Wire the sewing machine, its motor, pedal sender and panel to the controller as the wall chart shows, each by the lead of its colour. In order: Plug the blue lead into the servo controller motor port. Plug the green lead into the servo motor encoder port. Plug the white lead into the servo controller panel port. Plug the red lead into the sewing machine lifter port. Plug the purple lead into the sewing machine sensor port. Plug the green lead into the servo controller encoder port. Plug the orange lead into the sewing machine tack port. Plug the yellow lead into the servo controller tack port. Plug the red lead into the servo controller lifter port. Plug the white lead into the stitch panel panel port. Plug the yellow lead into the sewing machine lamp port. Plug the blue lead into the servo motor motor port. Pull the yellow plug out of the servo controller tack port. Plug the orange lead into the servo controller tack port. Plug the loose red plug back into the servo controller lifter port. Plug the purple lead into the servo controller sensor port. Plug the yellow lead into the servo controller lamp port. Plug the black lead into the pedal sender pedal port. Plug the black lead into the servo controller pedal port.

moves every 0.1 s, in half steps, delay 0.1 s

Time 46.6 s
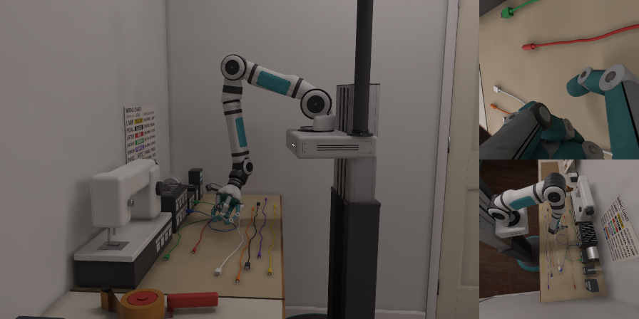C509 R478622641467572439579556524036t500525612i525492642m482484583r483524642l473491646e492474677

R506496389503474499500i502499501
R506496389503474499500i502499501r498502501
R506494389503476499500i502499501
R505496391500482500500i502500501r499502501
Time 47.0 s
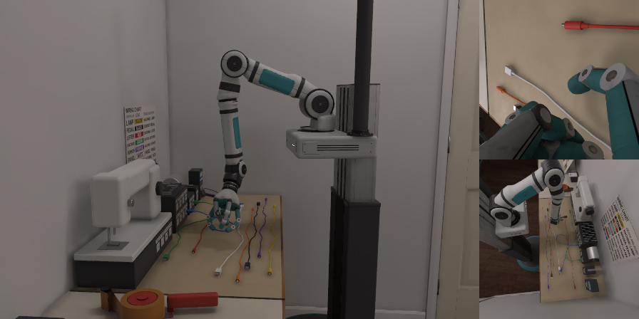C509 R479621616480574436574554540038t500526611i527491643m482485583r481526643l473491646e494473654

R506500393500488500500i502500501r499502501
R505504392500494500500i502500501r499502501
R503508392i502499501r499502501
R505512397i502499501r499502501
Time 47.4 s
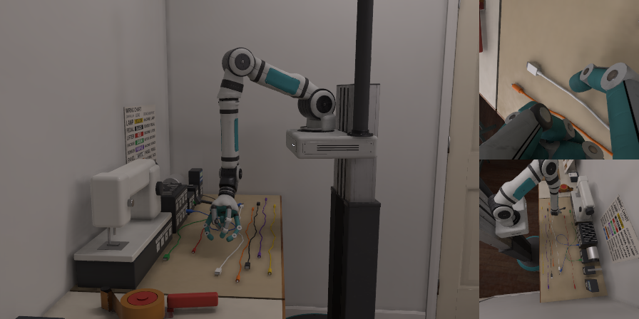C509 R479622592486575435570554546039t500525612i529491644m482484583r480527644l473491646e499474635

R504514408i502499501r498502501
R503518425i502499501
R505524445i502499500
R502524470i502499501
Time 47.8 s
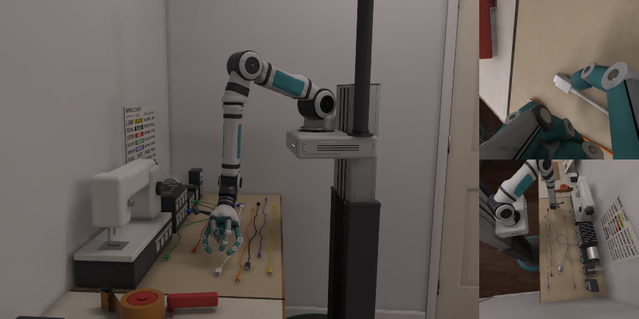C509 R480626574485575435571554546041t500526611i531490645m482485583r479529645l473491646e503480623

R501520487i502499500
R499512497i502500500
Ri502500500
R501498503i502500500
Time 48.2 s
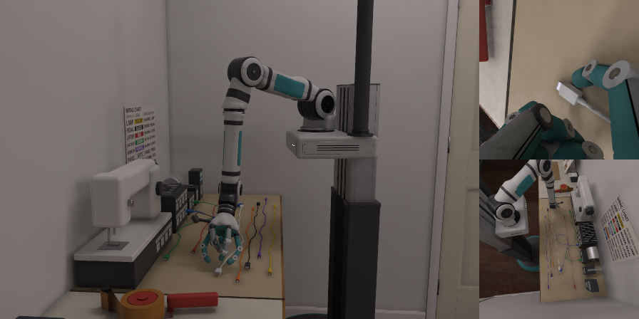C509 R480630570485575435571554546041t500526612i533489645m482484583r478529645l473491646e503483621

Ri502499501r500501501
hold
Rr499501501
R501498503i502500500
R500496504i501500500r499501500
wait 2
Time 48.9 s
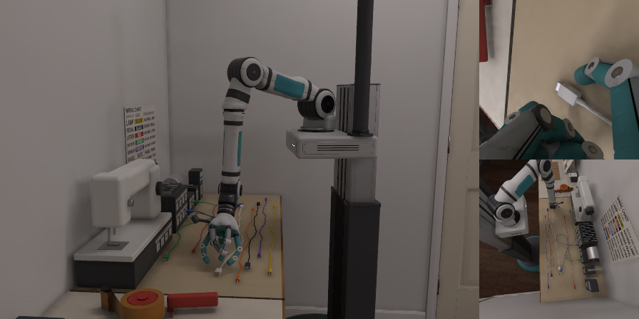C509 R480630571485574435570554546043t500526611i536488646m482484583r477531646l473491646e503483621

hold
Ri499500500r501499500
hold
Ri498501499r501498499
Ri498501499m500500502r501498499
Ri498501499r501498499
Ri498501499m500500502r502498499
Ri498500499
Ri498500499r502498499
Ri498500499
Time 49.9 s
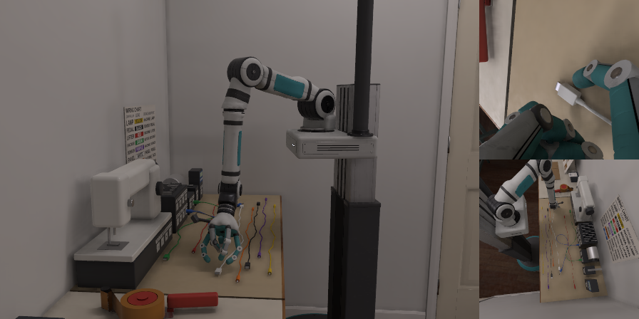C509 R480630571485574435570554546040t500526611i533489644m482484583r480528645l473491646e503483621

Ri498501499r501498499
Ri498501499r501498499
Ri498501499r501498499
R503502503i490503496m503501509r506492496
R505524502500496500500m503501509r506492496
R505542502500494500500i490503496m503501509r506492496
R505540502500494500500i491503495m503501509r506492495
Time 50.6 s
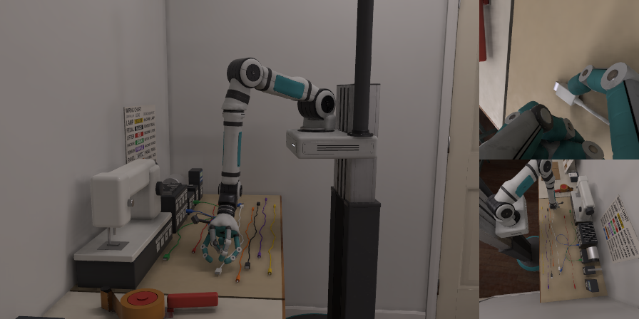C509 R480634571487575435570554547033t500526612i523492640m482484584r486520641l473491646e501487621

R505524502i491503495r506492495
R505514502i491503495r506493495
R504508502i492503494r505493494
R504506502i492503494r505493494
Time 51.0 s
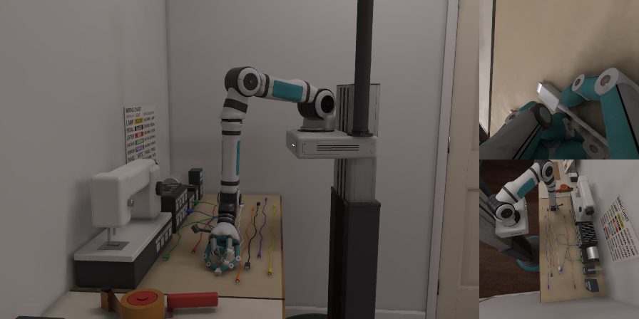C509 R481639571488575434569554549027t500525612i514495636m482484584r492512636l473491646e500491620

R504506502i492503494m503501509r505493494
R502504501i492502493r505493493
Ri493503493
R502496501
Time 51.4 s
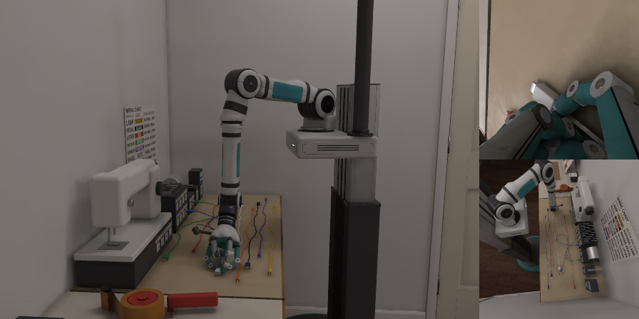C509 R481640571488575435569554549023t500525612i508496631m482484585r494506631l473491646e500493620

R502488501i494505494
R502482501
R502478501
R501474503
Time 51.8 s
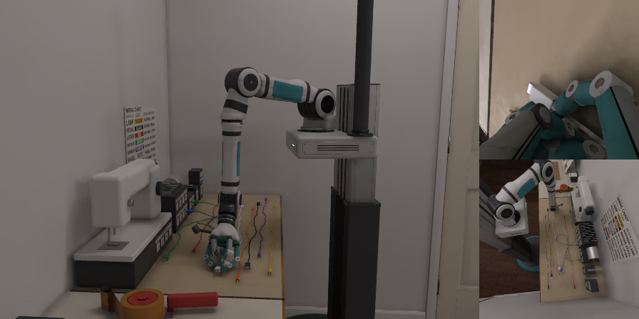C509 R481638571488575435569554549023t500525613i508496630m482484585r494506631l473491646e501490620

R499472502
R501482503
hold
hold
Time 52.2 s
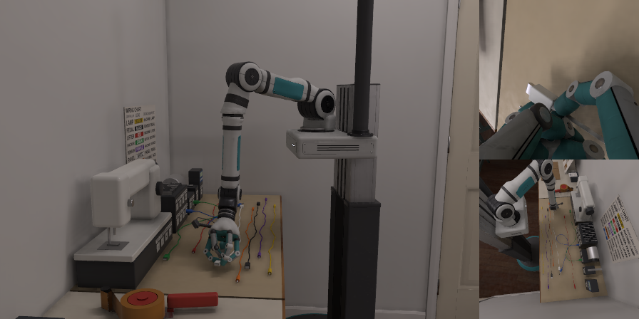C509 R481634571488575435569554549022t500525612i508496630m482484585r494506631l473491646e501487621

R501480507500502500500m505499507
R501464518500506500500
R496460544502514501500m505499508
R491468568503520499500
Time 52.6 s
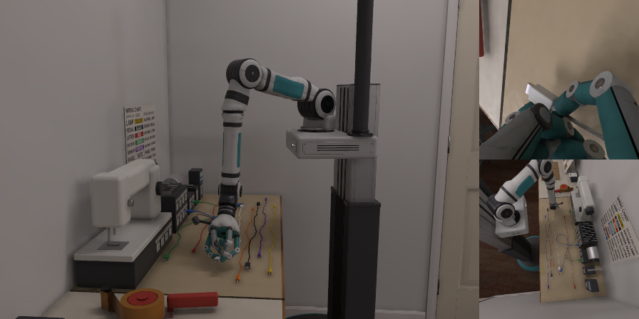C509 R481631573486575435570554547022t500525613i508496630m482483585r494506631l473491646e502483622

R487474588503528499500m505500508
R484482598504534500500
R482488599504536500500
R481492597505536498500
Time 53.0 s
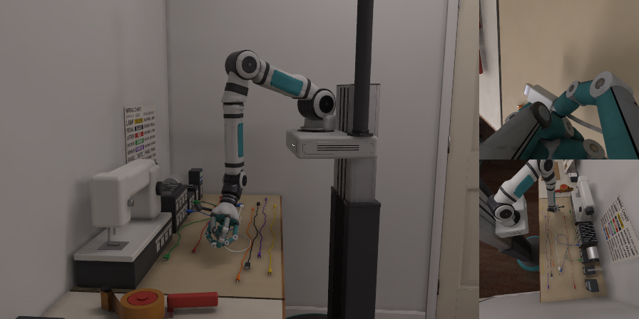C509 R477625593473577442579552532022t500525613i508496630m483483585r494506631l473491646e499475634

R482494593505536498500
R485494592505538498500
R485496592505538498500
R483498591505536498500
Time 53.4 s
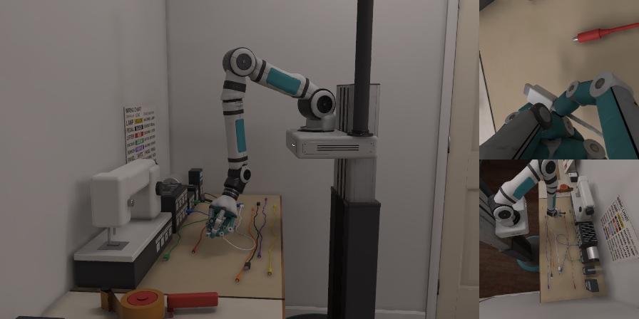C509 R473624613460579453586550511022t500525613i508496630m483483585r494506631l473491646e496473643

R482498588505536498500
R481496586506538496500
R484496585504538495500
R484496585503536497500
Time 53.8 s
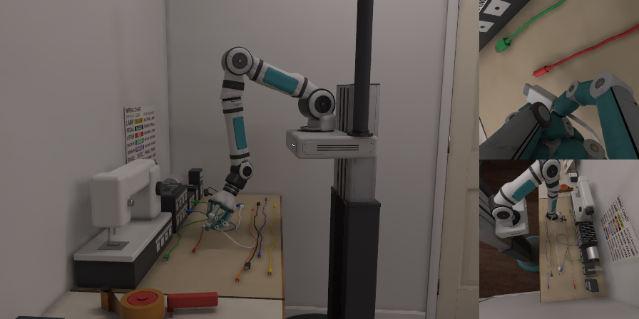C509 R468624632452582468587548489022t500524614i508496630m483483584r494506631l473491646e495471652

R482498588503536497500
R481498590504538495500
R481500592504538495500
R479502596504536495500
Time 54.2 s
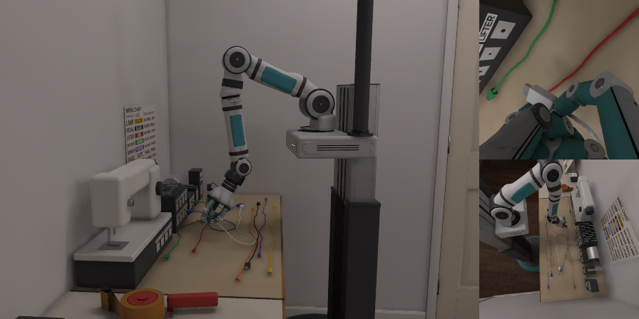C509 R465624649448583482584546469022t500525613i508496630m483483585r494506631l473491646e494470660

R475506600502536495500
R473508600502536495500
R470512592502534496500
R467514577502530496500
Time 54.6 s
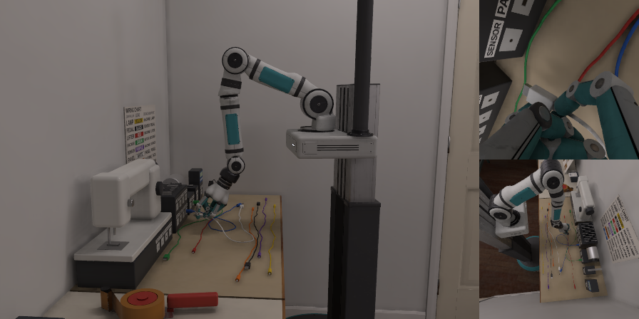C509 R459626672449586499573543447022t500524614i508496630m483483585r494506631l473491646e494471674

R466518557502524496500
R466518537501518498500
R471516520
R479512508501504498500
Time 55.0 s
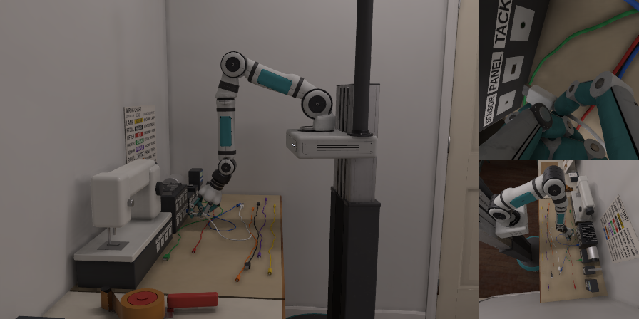C509 R451630683451587507564542436022t500524613i508496630m483483585r494506631l473491646e492475678

hold
R497500501
R502498501
hold
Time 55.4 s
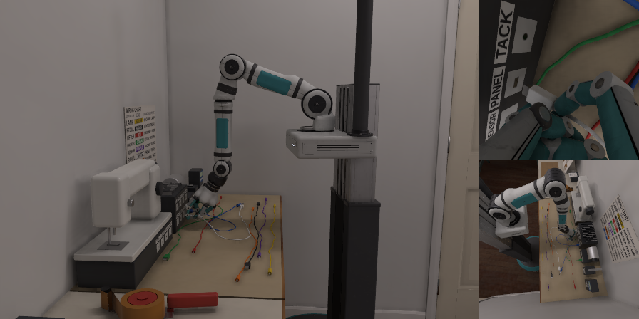C509 R449631684451587507564541435022t500524614i508496630m483483584r494506631l473491646e492475678

hold
hold
R496500500502498496500
R489502500500496491500
R486504498499494488500
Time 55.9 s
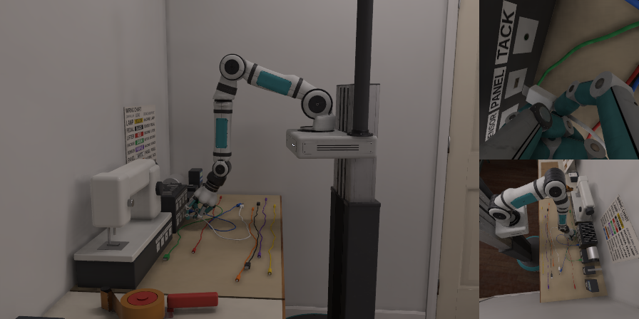C509 R448631684453588507566540436022t500524613i508496630m483483585r494506631l473491646e492475678

R487502499500494489500
R489500500501496494500
R491498500
R492498503
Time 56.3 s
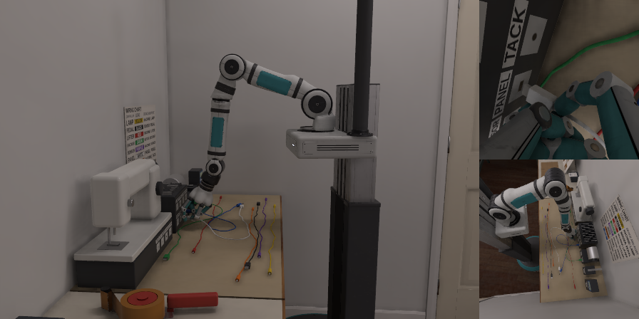C509 R446632683458591506570536438022t500524614i508496630m483483585r494506631l473491646e492475678

R492498503
R492496503
R490494502
R490494502
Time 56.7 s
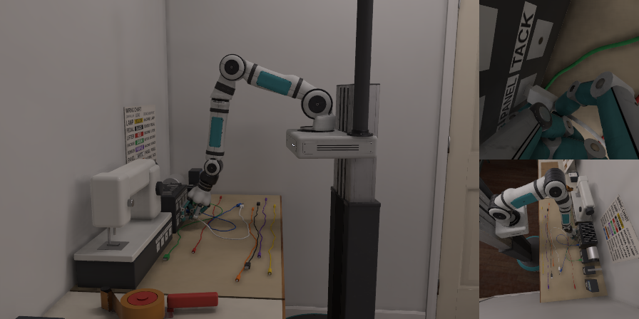C509 R444632684459591506570536438022t500524613i508497631m483483585r494506631l473491646e492476678

R488494501
R488494501
hold
Rl498498501
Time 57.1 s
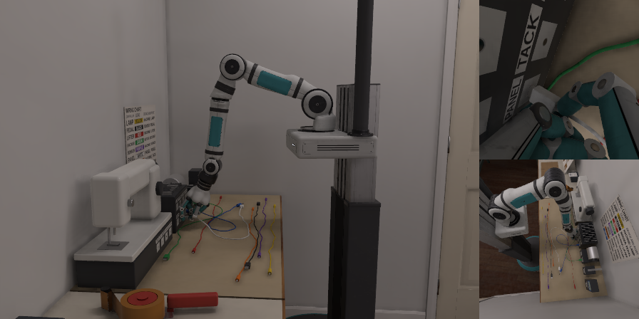C509 R443632684459591506570536438022t500524614i509498631m483483585r495508631l474493646e492475678

Rl497497502
R492496503500500504500l496495503
R489498504501498513500l495494503
R488498503500494524500l494493502
R488496503498492528500
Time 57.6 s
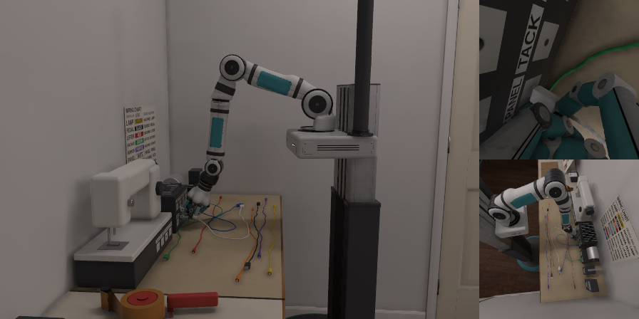C509 R443632684452587505569541440022t500524613i510499631m483483585r495508631l473491648e491477679

R485494504499492530500
R483494503499492532500
R481494503499492532500
R481494503499492532500
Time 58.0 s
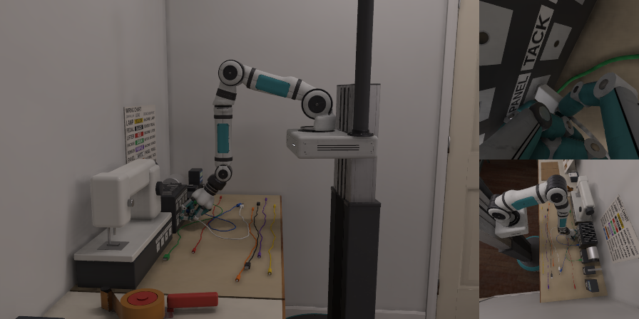C509 R442632684435576501563554444023t500524614i510499631m483483585r496509631l472490647e490482682

R479492504499492530500l502503498
R481492503499494526500
R481490503500496520500
R480490504
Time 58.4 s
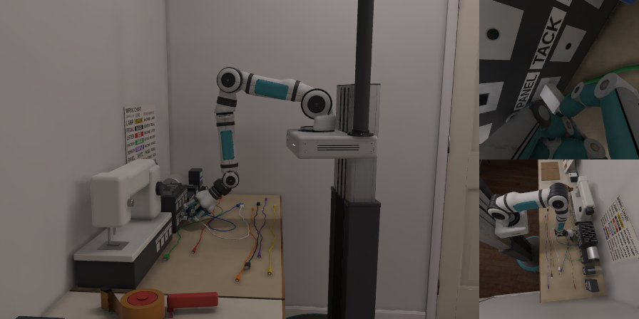C509 R441631684424565497556563447023t500524613i511501630m483483585r496510631l474493646e489489686

Ri491499495l499499501
R483494503i491499494
R482498501
hold
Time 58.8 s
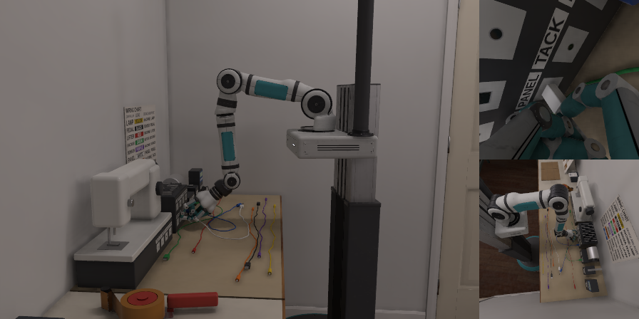C509 R441631684423564497555564447023t500524614i511501630m483483585r496510631l473492646e488489686

R483494503
R489496504
R498500504
R504502502
R505500502
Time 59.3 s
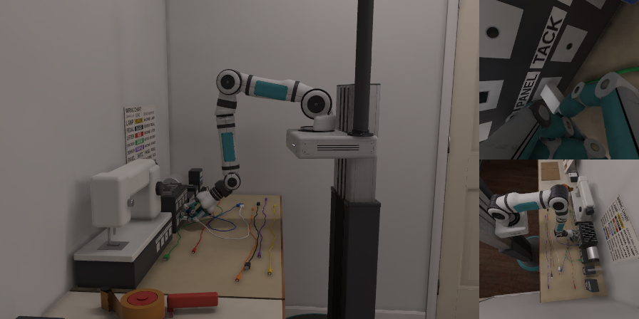C509 R441631684423563497555565447022t500524614i510499630m483483584r494508631l473492647e488490686

R504498502
Ri493503494
hold
hold
R504498502i496502497m501500503r504497497
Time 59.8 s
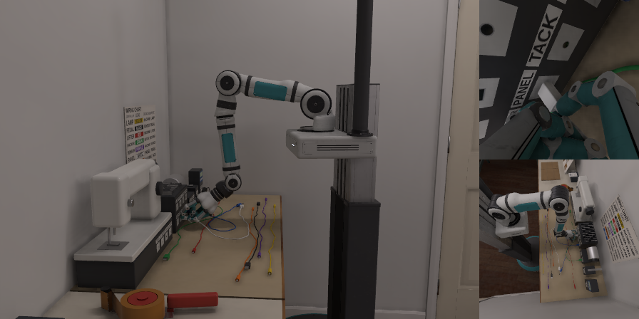C509 R441632684422563497555565447022t500524614i509497630m483483585r494507631l473492647e488490686

R506498501
R509498500m501500503
R511500500m501500503
hold
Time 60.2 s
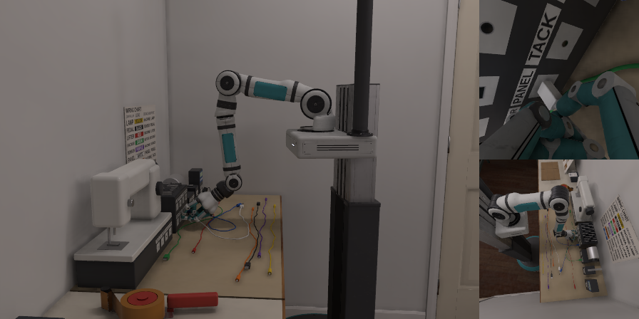C509 R442632684422563497554565447022t500524613i509497630m483483583r493506631l473492647e488490686

Ri497501498r503499498
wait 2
Ri501500500m501500503r499501500
Rr500501500
Ri502499502m501500503r500503502
Ri502499502r500503502
Ri502499502m501500503r500503502
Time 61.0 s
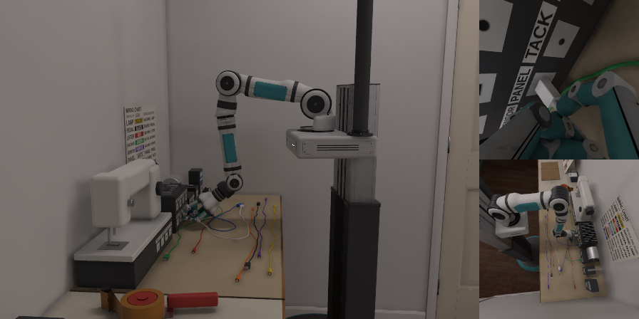C509 R443632684422563497555565447023t500525613i510497632m483484583r493508632l473492647e488491686

Ri502499502r499503502
Ri502499502
Ri502499502m501500503r499502502
Ri502499502r499502502
Ri502499502r499502502
Ri503499502r499502502
Rm501500503r499502502
R503496499m501500502r499502501
R511486496500496500500i502500501r499502501
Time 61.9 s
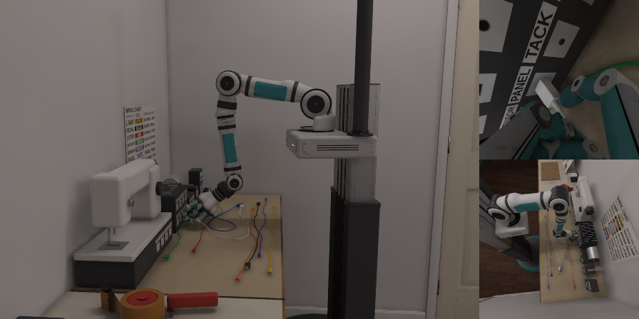C509 R443632684422563497555565447027t500525613i515495636m483484582r491513637l473492647e488490686

R521474492500490500500i502500501r499502501
R527468479500482500500r499502501
R527470464499474497500i502499501r498502501
R520476450500468496500i502499501
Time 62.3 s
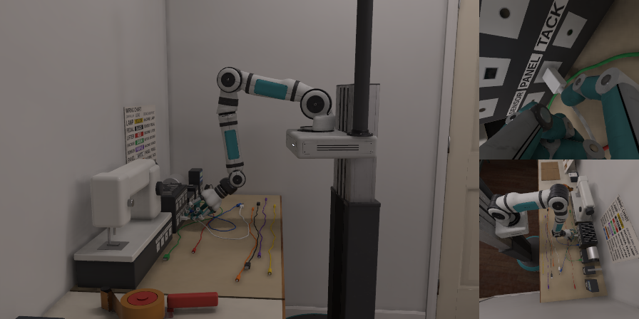C509 R447627680423563490560565452028t500525612i517495637m483484582r490515638l473492647e490485688

R517482442500466496500i502499501r498502501
R514486439500464496500i502499501
R511488441500462496500i502499501r499502501
R508490442500462496500i502499501r499502501
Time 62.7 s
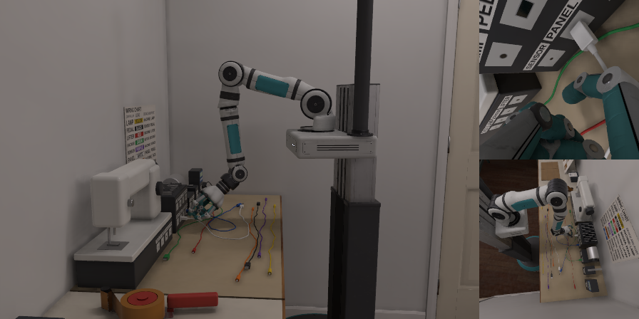C509 R450623667430566472572563469030t500525612i519494638m483484581r488517638l473492647e491480685

R506492443500464496500i502500501m501500502r499502501
R506490443501464498500i502500501r498502501
R508490444501462498500i502500501
R509492445502462496500i502499501r498502501
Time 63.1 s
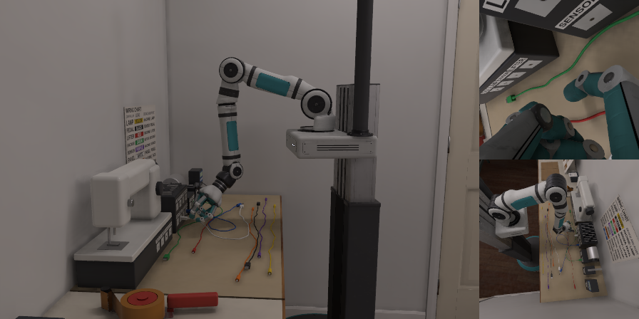C509 R452622654442568455579561490032t500525611i521493639m484484581r486519640l473492647e492477681

R507494446502464496500i502499501
R507494446502464496500i502499501r499502501
R507494446502464496500i502499501r499502501
R506496443502464496500i502499501r499502501
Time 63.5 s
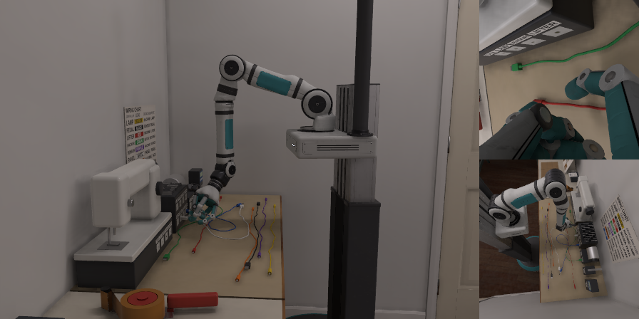C509 R453621642458570443580559513033t500525612i523493640m484484581r485521640l473492647e492476676

R506498443503464497500i502499501r499502501
R507500442503462497500i502499501r498502501
R507502442503464497500i502500501
R507508446503466497500i502500501r498502501
